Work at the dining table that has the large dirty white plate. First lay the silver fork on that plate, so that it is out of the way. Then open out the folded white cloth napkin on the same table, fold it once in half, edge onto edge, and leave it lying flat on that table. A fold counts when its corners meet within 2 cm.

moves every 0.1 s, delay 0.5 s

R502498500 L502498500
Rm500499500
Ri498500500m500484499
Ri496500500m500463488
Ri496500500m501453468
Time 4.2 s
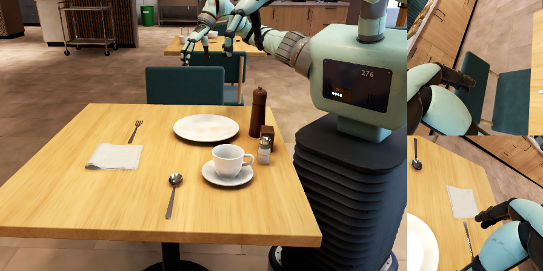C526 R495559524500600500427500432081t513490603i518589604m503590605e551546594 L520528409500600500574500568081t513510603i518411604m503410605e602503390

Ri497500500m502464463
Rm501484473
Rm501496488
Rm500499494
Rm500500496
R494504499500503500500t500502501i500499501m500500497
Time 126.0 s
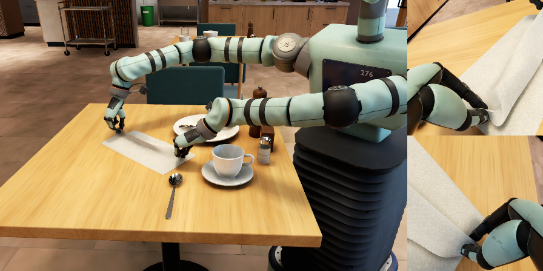C526 R430613501515595526438530427000t513535603i514545604m505537553e500553544 L484617463481590540591500542000t509465604i515456606m506462554e576561418

R501504501485501509500e507500522 L503498501
R501504501484501509500
R502503502484501509500
R503502503486500508500
R503501503488500507500
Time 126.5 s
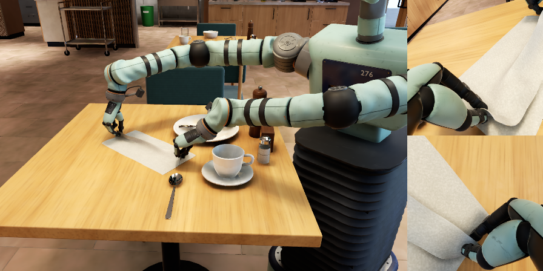C526 R429616500517594531439534428000t513536603i514545604m505537553e498555538 L484617463481590540591500542000t509465604i515456606m506462554e576561418

hold
hold
R501500499499500500500
hold
hold
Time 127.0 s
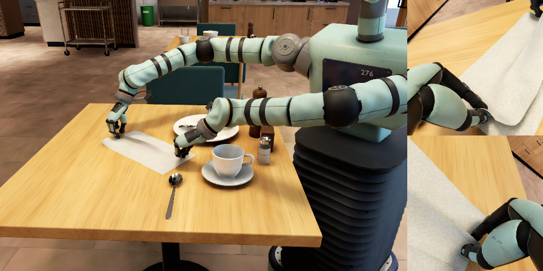C526 R429619500502600504436505424000t513535603i514545604m505537553e503555551 L484617464481590540591500542000t509465604i515456606m506462554e576561418

R502496501
R502494503
R503495505
R505497506
R504500505
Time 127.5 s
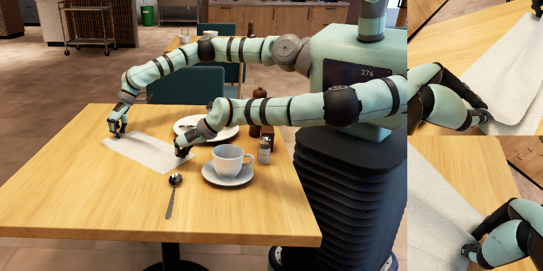C526 R429619500500600500435500424000t513535603i514545604m505537553e504555553 L484617464481590540591500542000t509465604i515456606m506462554e576561418

R503502503
R503501502t501507497i501493497m500500502 Lt504495499i500505498m500501502
R503499502t500498500i499501500m500500504 L503498501t504500500i499501499m500501506
R503499503t500490501i498509501m500499508 L504498503t503507500i498494499m500501507
R503499503t500492502i498507502 L504498503t504503500i499498499m500500506
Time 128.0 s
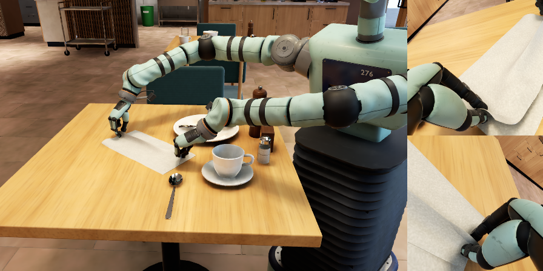C526 R430618503500600500435500424000t513535603i514545604m505537553e505553555 L484617464481590540591500542000t509465604i515456606m506462554e576561418

R503499502t501487502i499512502 L504498502t503507500i499492500
R503500502m500500502 L504498502t501503500i499496500
R503500503t500486500i499513500 L504498502t500508500i499492500
R503500503t500492500i499508500 L503499502t500503500i500497500
R503500502t500488500i500511500 L503499502t500507500i500493500
